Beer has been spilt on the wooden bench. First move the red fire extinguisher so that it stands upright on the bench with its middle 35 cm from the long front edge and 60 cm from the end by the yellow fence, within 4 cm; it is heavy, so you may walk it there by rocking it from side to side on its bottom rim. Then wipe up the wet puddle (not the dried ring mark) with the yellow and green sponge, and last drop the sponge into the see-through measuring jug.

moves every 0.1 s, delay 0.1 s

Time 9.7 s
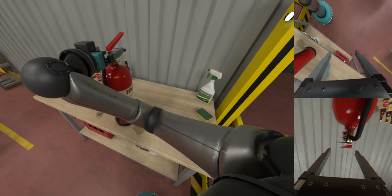C542 R469530348513507599401501513080e511572301 L385552292501600500407501462080e392516229

R490502502501504500500e487500490
R492502503500503501500e489499491
R494502502500503500500e491499492
R495501501500502500500
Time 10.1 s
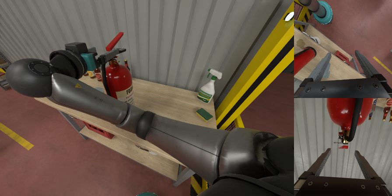C542 R465531349519507598402500519080e504572296 L385552292501600500407501462080e392516229

hold
R499500500
hold
hold
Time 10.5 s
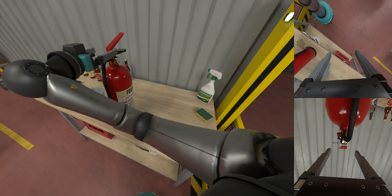C542 R464531349520507598402500520080e503572294 L385552292501600500407501462080e392516229

R500500501
R500502502500501500500
R501504503500502500500
R500506504500502500500
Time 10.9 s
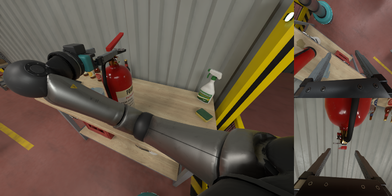C542 R464532350521507597402500522080e503572294 L385552292501600500407501462080e392516229

R500507505500503500500
R501508506500503500500
R501509507500504500500
R502510508500504500500
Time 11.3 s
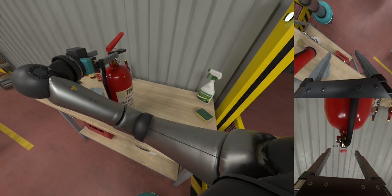C542 R465535353526507596404500526080e503572294 L385552292501600500407501462080e392516229

R502509508500504500500
R502509509500504500500
R502508510500504500500
R503508511500503500500
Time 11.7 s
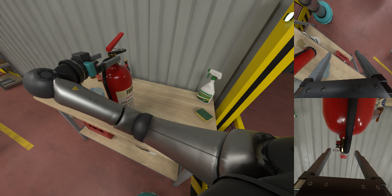C542 R465539356532507595405500532080e503572294 L385552292501600500407501462080e392516229

R505507512500503500500
R506507512
R505505511500502500500
R504505510
